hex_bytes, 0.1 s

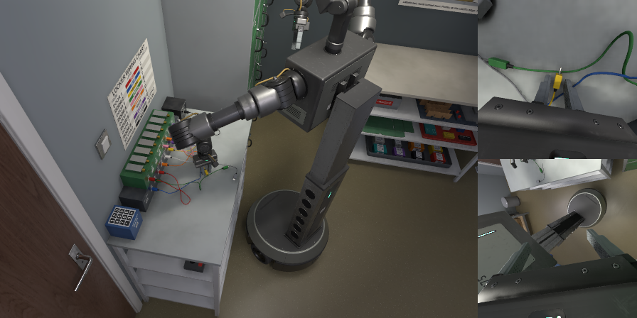R 310 868 1413, -8 83 -55, 3 55 83, 110. L -105 1335 1008, 2 100 -3, -90 0 -44, 26. Base. Camera 1348, 3 77 63, 100 -5 0

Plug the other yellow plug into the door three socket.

8008008008008008000007F9805803800800800FFF800800800
